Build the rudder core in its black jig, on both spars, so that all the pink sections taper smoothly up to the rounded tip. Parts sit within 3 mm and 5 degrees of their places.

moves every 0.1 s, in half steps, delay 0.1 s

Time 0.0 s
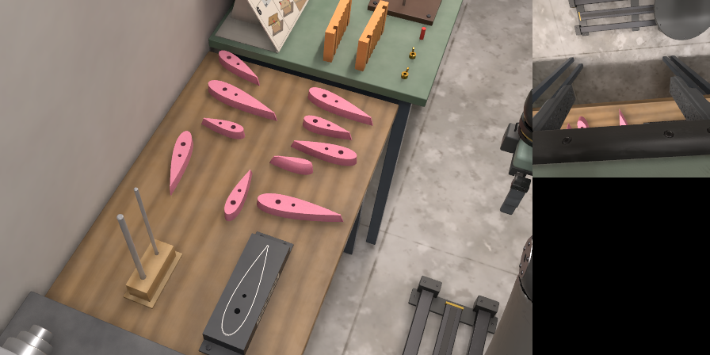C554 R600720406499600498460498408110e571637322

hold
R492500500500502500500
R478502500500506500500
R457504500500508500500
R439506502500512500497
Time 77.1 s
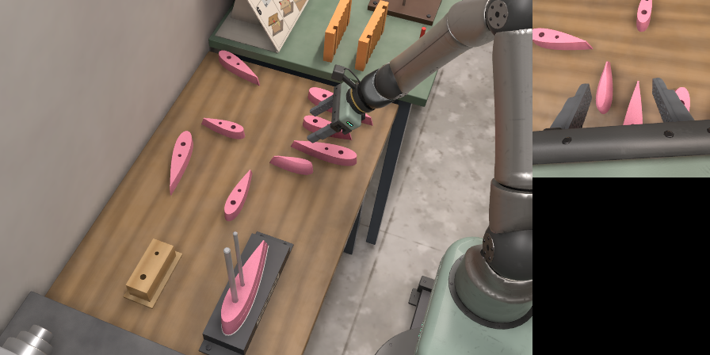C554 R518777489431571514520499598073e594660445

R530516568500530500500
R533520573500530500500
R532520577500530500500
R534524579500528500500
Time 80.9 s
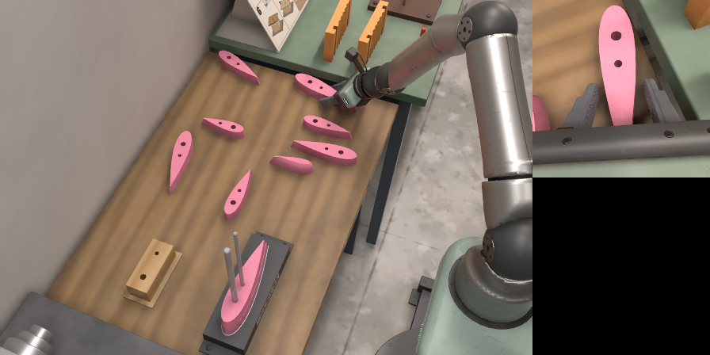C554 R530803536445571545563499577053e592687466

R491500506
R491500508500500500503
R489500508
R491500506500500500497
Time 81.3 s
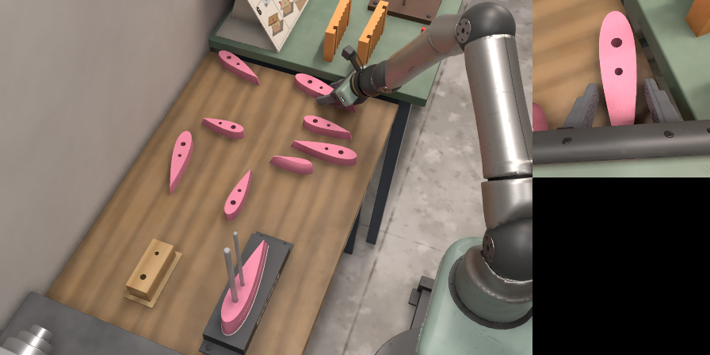C554 R528803538445571545563500577056e591688467

R491500506
R489500506
R489500506
R491500506
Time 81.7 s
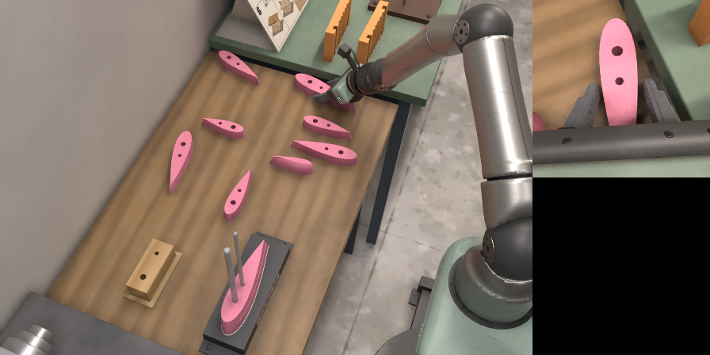C554 R526803539445571545563499577051e591690467

R495500503
R496500501
hold
hold
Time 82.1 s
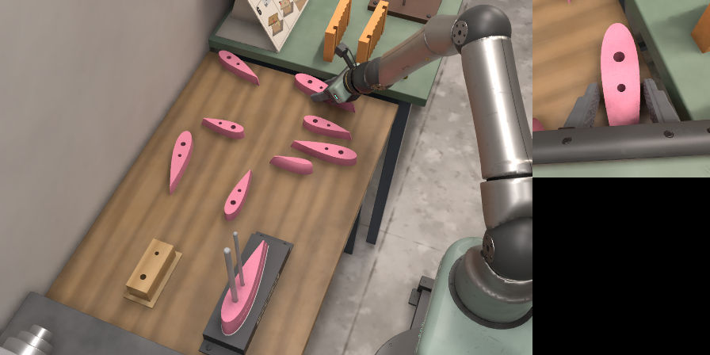C554 R525804540445571545563500577051e590690467

R500500502500500500460
R500500502500500500460
R500500500500500500460
R500500500500500500490
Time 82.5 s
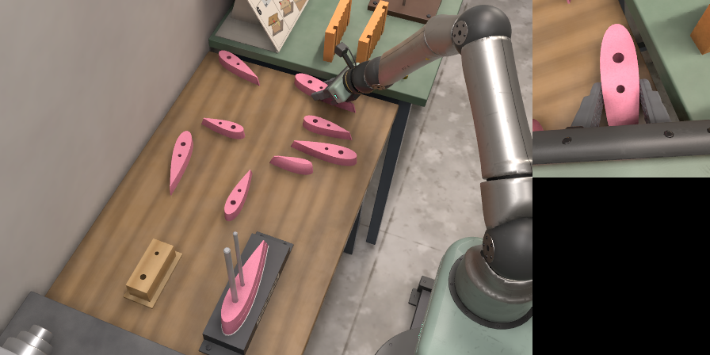C554 R525804540445571545563499578040e590690467

R500500500500500500490
R500500500500500500490
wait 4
R500486500e512492498
R502472498
R502462498
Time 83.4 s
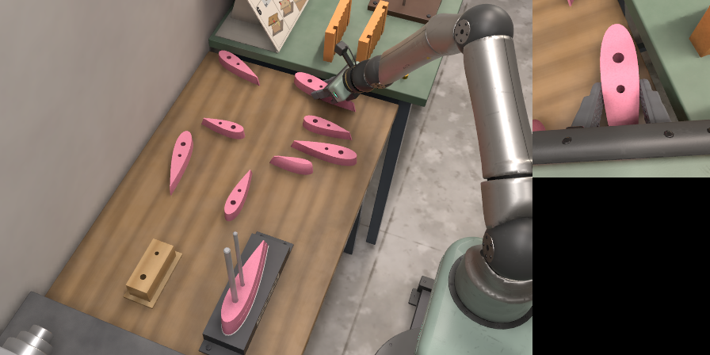C554 R525800540445571545563499577040e592688467

R499460496
R499454494500498500500
R495450487500496500500
R491444473500490500500
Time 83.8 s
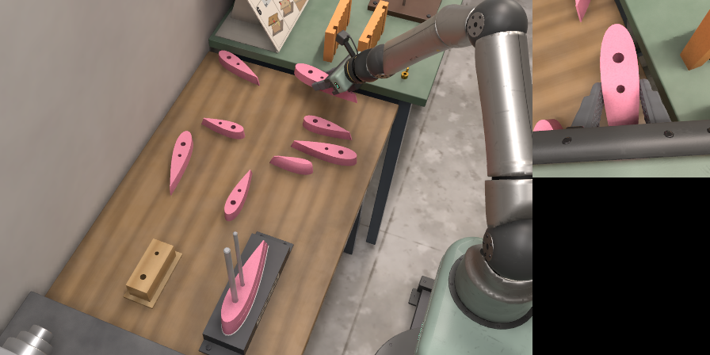C554 R524790538445571544562499578040e595681463

R486438458500482502500
R483438446500476502500
R480442441500472500500
R478446439500470500500
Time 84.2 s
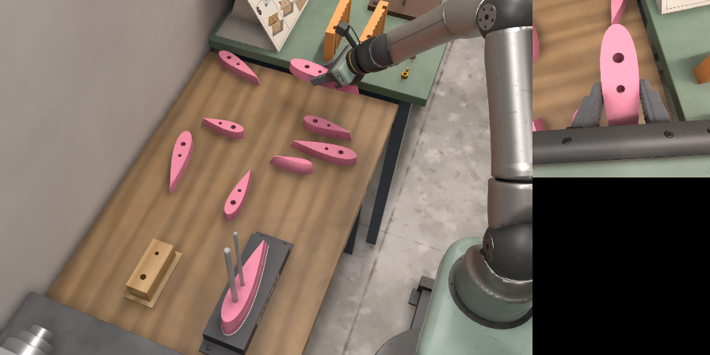C554 R520777527438570535548499588040e594670455

R480446439500468502500
R477444437498468502500
R477442435498470502500
R477442433500470502500
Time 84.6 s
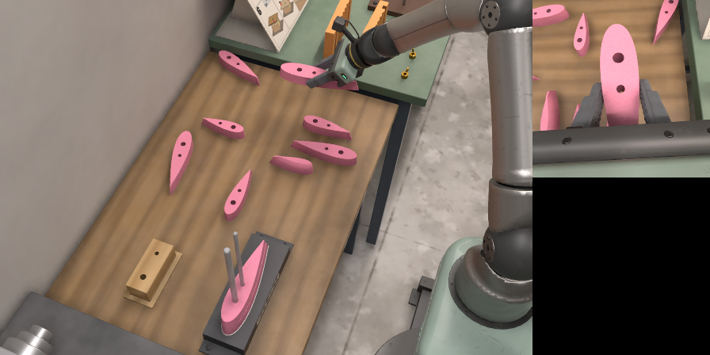C554 R516766514431569521529500596040e592663448

R478444431500468502500
R478444429498468502500
R478442431498470500500
R479444433500468500500
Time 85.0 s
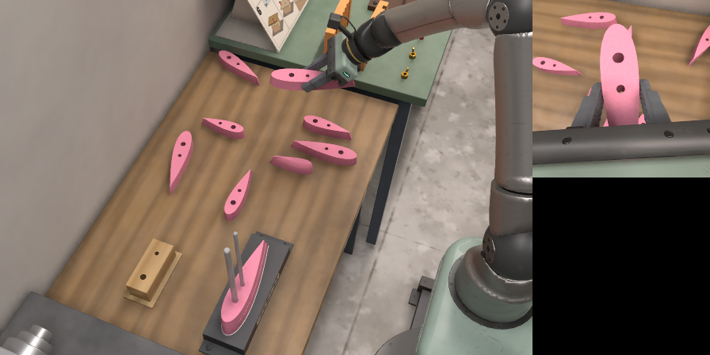C554 R511751496427569502503500600040e591653436

R481448432500468502500
R481450432498468502500e504480471
R480454429498468502500
R480460429500470502500
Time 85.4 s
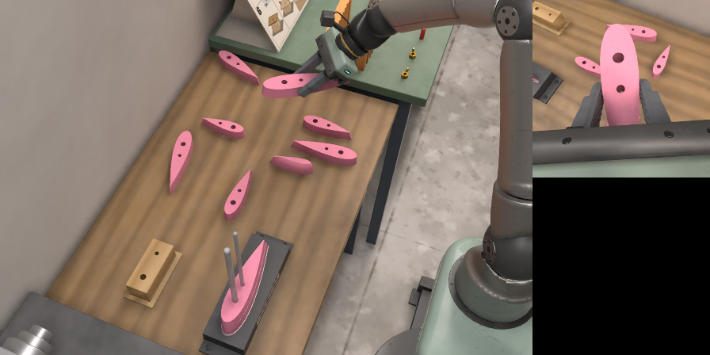C554 R507740480428568485479500598040e590649429

R477464427500470502500
R478470429498468502500
R480476431498468500500
R480478431498470500500
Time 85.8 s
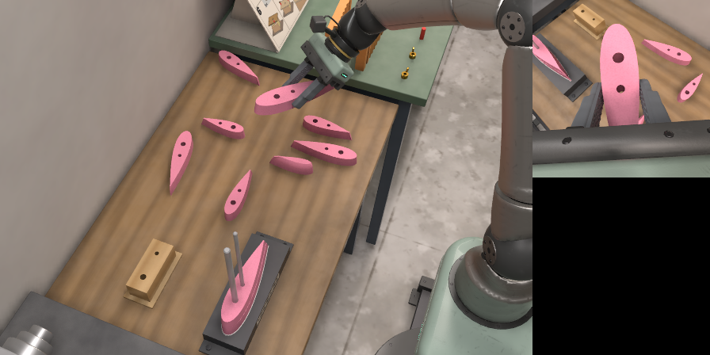C554 R503733464433567468456500590040e589646424

R480478431498470502500
R483480432498470502500
R483482432498470500500
R480484431498470500500
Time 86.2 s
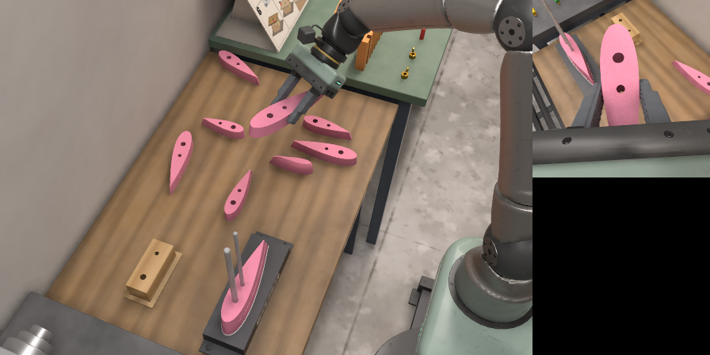C554 R499729448442566453437500578040e586645421

R479486427498468502500
R481486422498468502500e491500496
R480486420498470500500
R478490421498474500500
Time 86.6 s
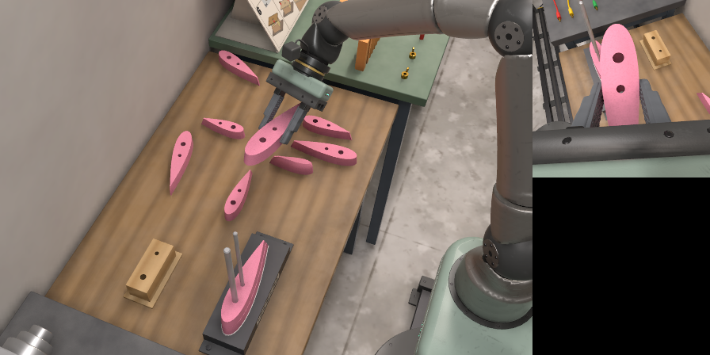C554 R495726431454565439420500560040e584645420

R476494419498478500500
R477496425498482500500
R479496435498488502500
R478498439498490502500
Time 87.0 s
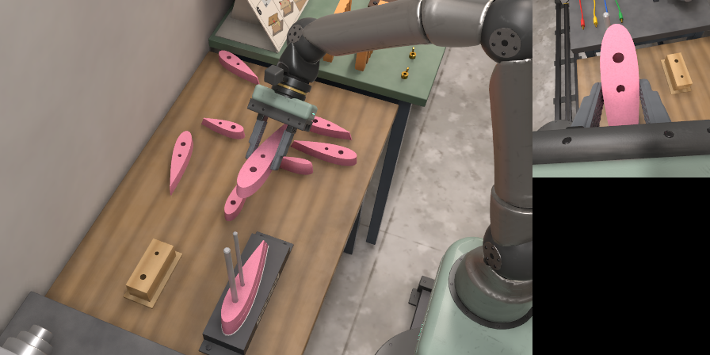C554 R490725414463564433412500548040e580644417

R480500441498492500500
R480502441498492500500
R480500441498492500500
R481502443
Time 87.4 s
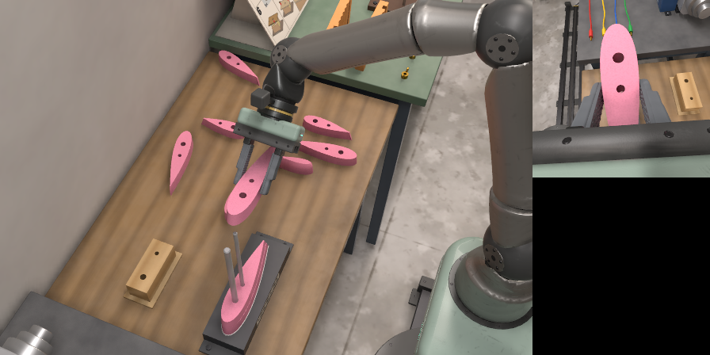C554 R485725401467563430409500542040e577644415

R479504447500496500500
R483506454
R486508468e495502503
R491510477
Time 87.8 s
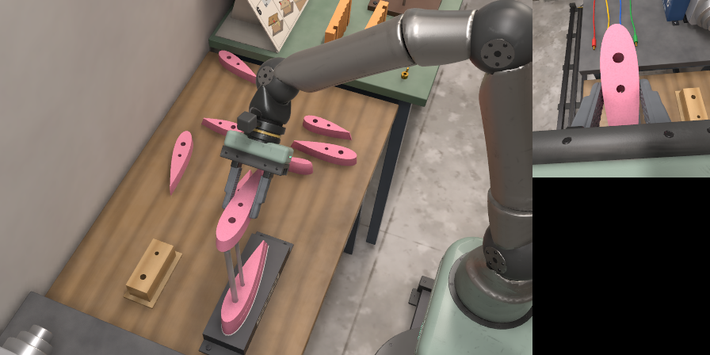C554 R482726391469563429409500541040e575645414

R493514483
R493516483
R495514487
R498508492
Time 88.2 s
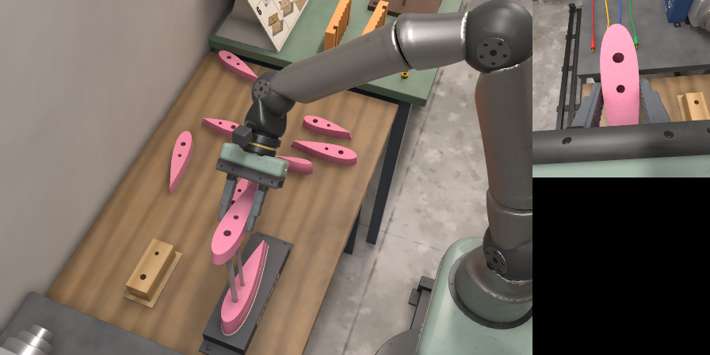C554 R480729387468563429409500541040e573645415

hold
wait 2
R498500500
R498502500
R500506500
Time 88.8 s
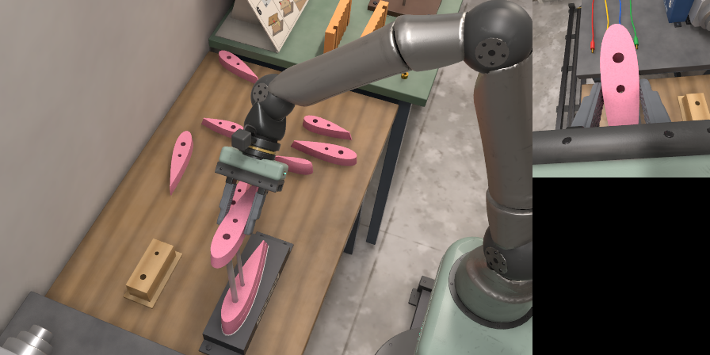C554 R480730387468563429409500541040e573646415

R500506498502500500500
R500508498504500499500
R500510498506500499500
R500510500507500496500
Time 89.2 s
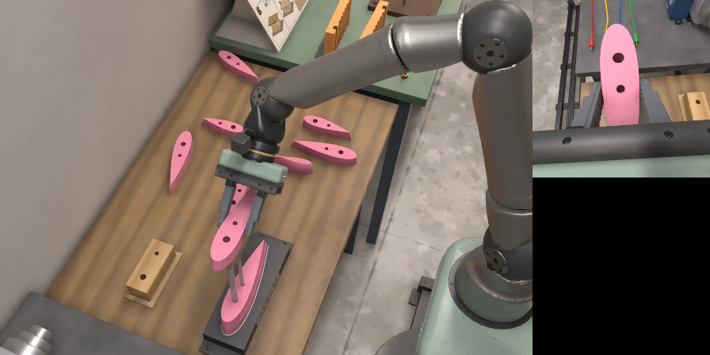C554 R480732386469565431409500541040e572646414

R500508500509500496500
R500508500509500496500
R500508498507500496500
R498508498
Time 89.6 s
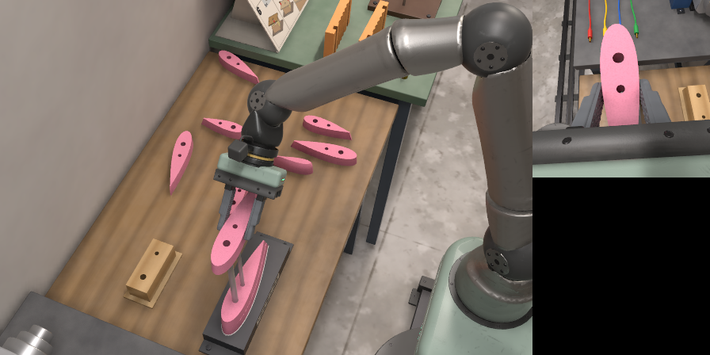C554 R480734386471570435409500541040e571645413

R500510498
R502512500500502500500
R504510499
R504508499
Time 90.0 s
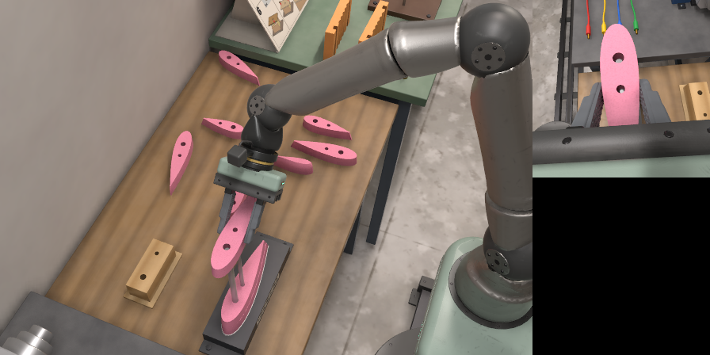C554 R480736386470571436409500541040e571645413

R502510500
R502510500
R504508499
hold
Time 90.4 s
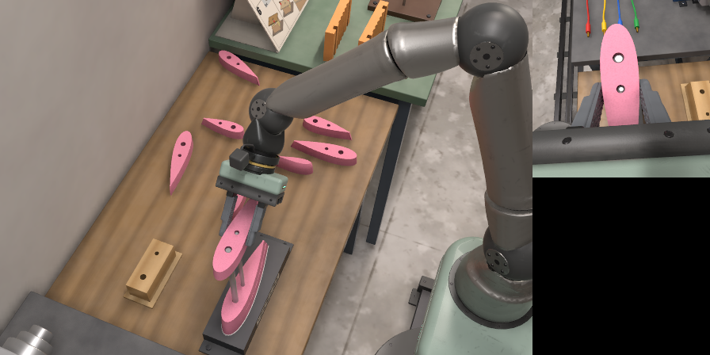C554 R481738386470571436409500541040e571646414

R500504500
hold
hold
hold
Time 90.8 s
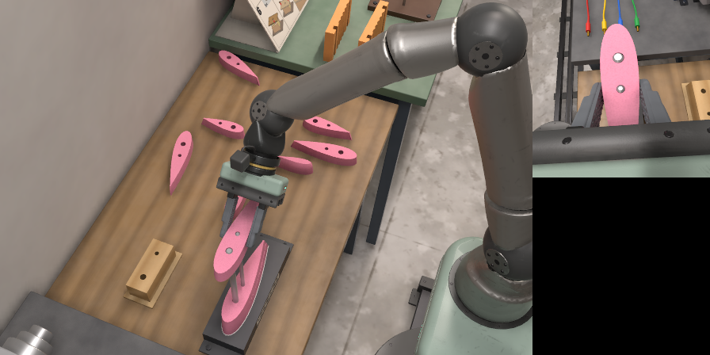C554 R481739386470571436409500541040e570646414

R500508500
R502516500
R502526500
R502534500
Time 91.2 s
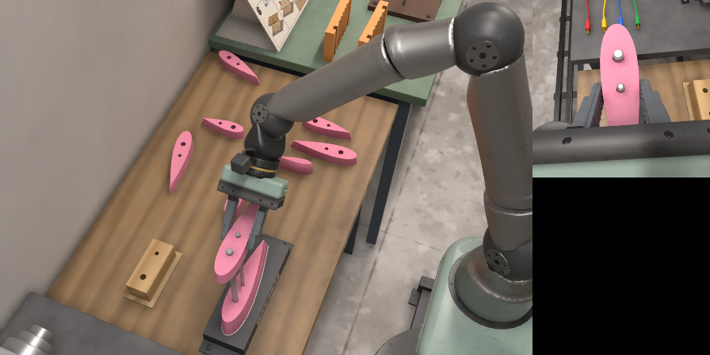C554 R481742386470571436409500541040e569647415

R502544500500502500500
R500550502
R498552502
R498552500
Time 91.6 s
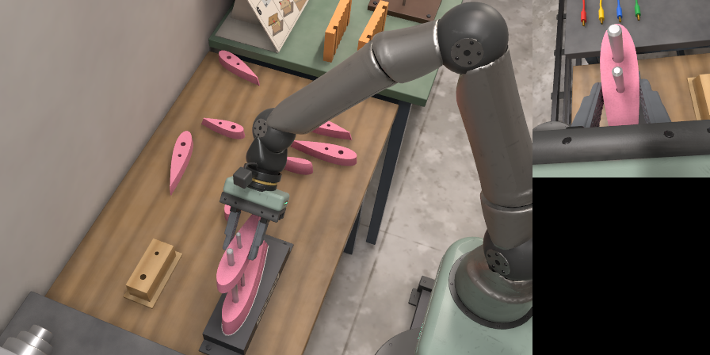C554 R481753386470570436409500542040e565651420

R500552498
R500552500
R500552500
R500552500e480532533
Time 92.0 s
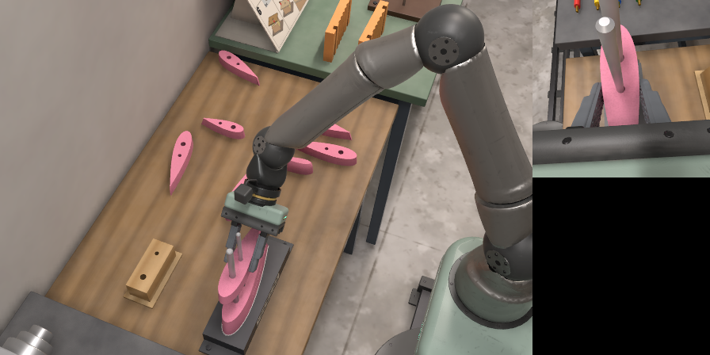C554 R481765386470570436409500542040e559657426

R500550500
R500548500
R500542500
R500532502
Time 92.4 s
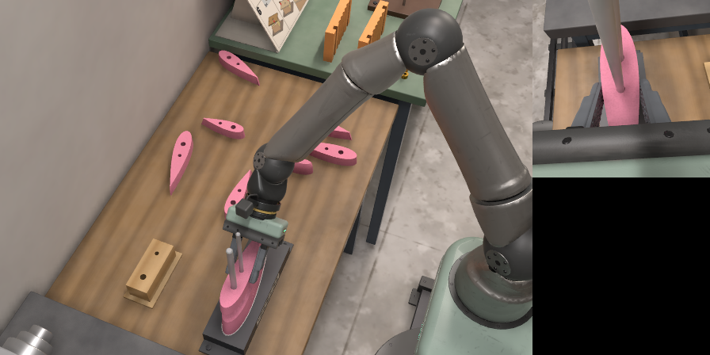C554 R481775386470570436409500542040e555664432

R502522500
R500514500
R500508500
hold
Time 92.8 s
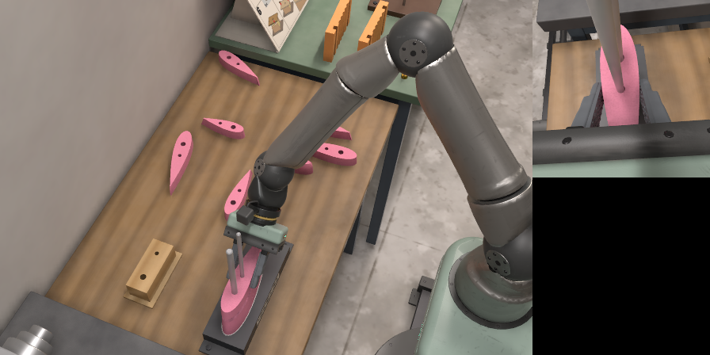C554 R481779386470571436409500542040e553666434

hold
hold
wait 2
R500502500
R500504500
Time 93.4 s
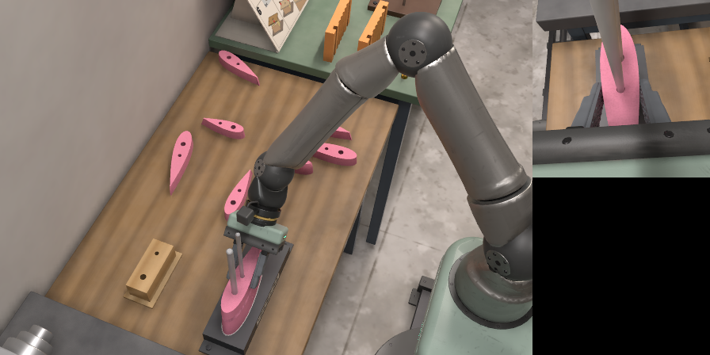C554 R481779386470571436409500542040e553666434

R500506500
R500506500
R500508500
R500508500
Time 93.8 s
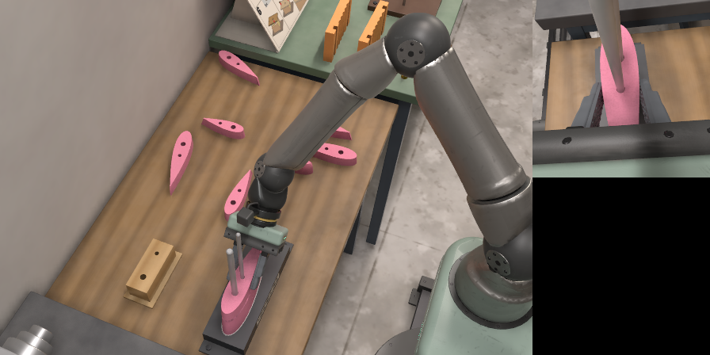C554 R481780386470571436409500542040e553668435

R502508500
R502508500
R500508500
R500500500
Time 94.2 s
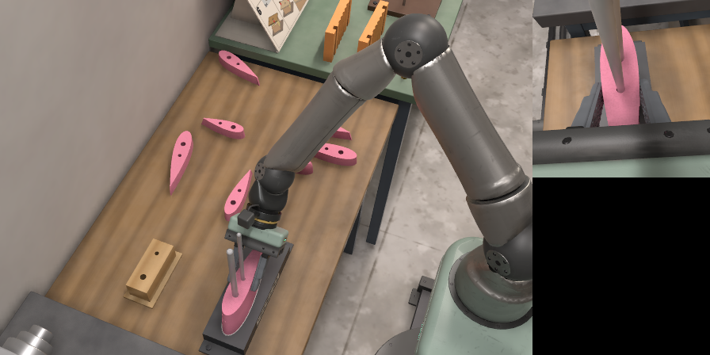C554 R481782386470570436409499542040e552668436

hold
hold
hold
hold
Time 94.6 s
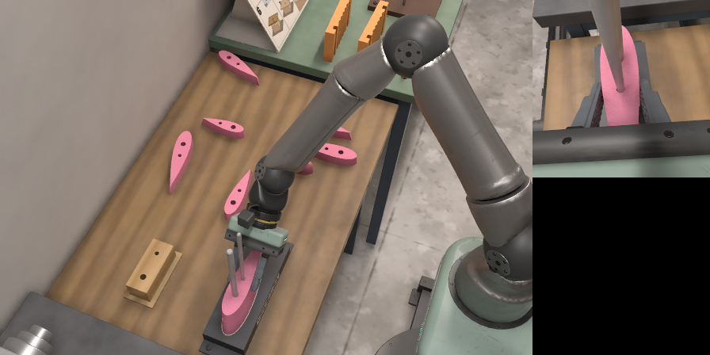C554 R481782386470570436409500542040e552668436

hold
R500500500500500500526
hold
hold
hold
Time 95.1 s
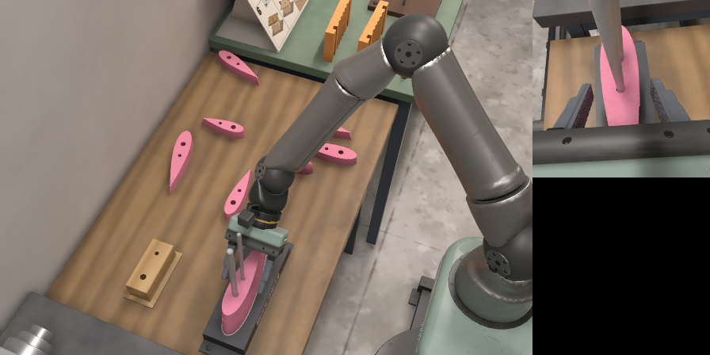C554 R481782386470570436409500542066e552668436

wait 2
R502492512
R506482521
R512472530500498500500
R515468534
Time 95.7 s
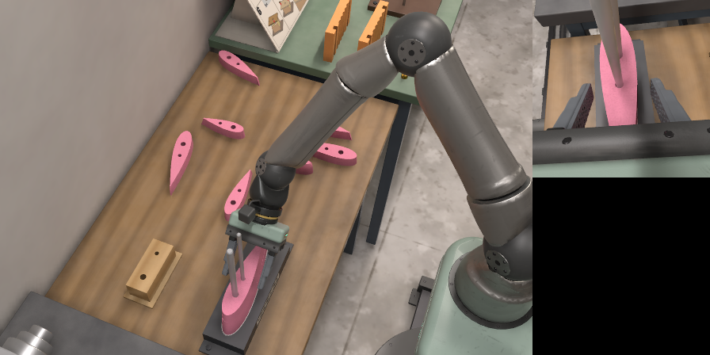C554 R482779389470570436409500542066e555665435

R518466537500496500500
R518466539500494500500
R519468547502490500500
R521470553505484497500
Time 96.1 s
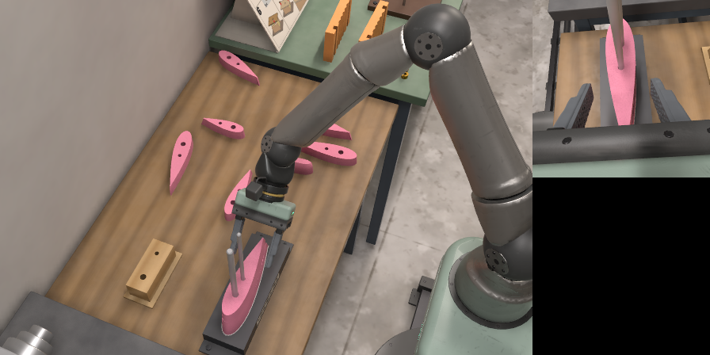C554 R486771398472571435408499539066e561661433

R520472551509474496500
R519476547514468497500
R516480542516466497500
R512484538516466497500
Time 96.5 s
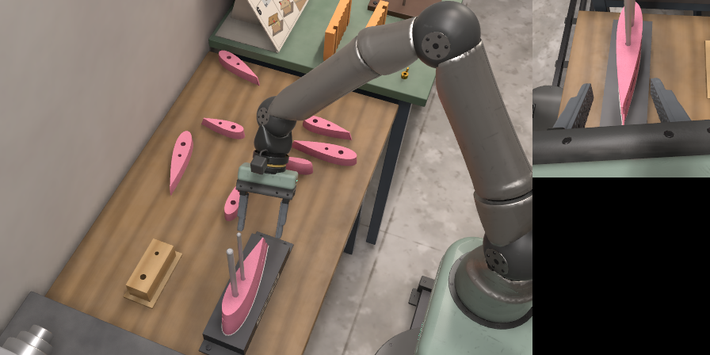C554 R491765409487577437402499519066e561658430

R509486535514466499500
R509488533514466499500
R508490531515466501500
R506492529513466502500
